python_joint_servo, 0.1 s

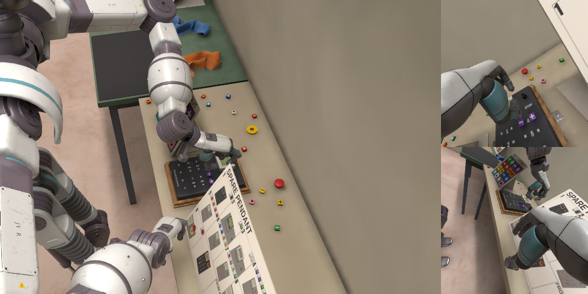R joints 31 90 -74 133 49 -16 3, 310 -293 878, 4 5 -100, 58 81 6, 70, tips 21 13 153, 30 103 155, 6 104 155. L joints 76 29 -109 118 13 -84 106, 540 -29 884, 17 -1 -98, -98 0 -17, 12, tips 24 -35 133, 26 -81 135, 9 -54 93. Torso joints 569. Base. Camera 275 -1005 2094, 17 65 -74, 97 -24 1
right.servo_j([0.542, 1.567, -1.284, 2.330, 0.857, -0.285, 0.050])
right.gripper.move(0.070)
right.move_thumb(0.021, 0.013, 0.153)
right.move_index(0.030, 0.103, 0.155)
right.move_middle(0.006, 0.104, 0.155)
left.servo_j([1.335, 0.506, -1.909, 2.066, 0.222, -1.464, 1.853])
left.gripper.move(0.012)
left.move_thumb(0.024, -0.035, 0.133)
left.move_index(0.026, -0.081, 0.135)
left.move_middle(0.009, -0.054, 0.093)
torso.move(0.569)
base.move(0.000, 0.000, 0.000)

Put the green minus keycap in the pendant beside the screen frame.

right.servo_j([0.541, 1.566, -1.285, 2.329, 0.859, -0.286, 0.049])
left.servo_j([1.427, 0.495, -1.872, 2.035, 0.365, -1.293, 1.705])
left.move_thumb(0.025, -0.036, 0.133)
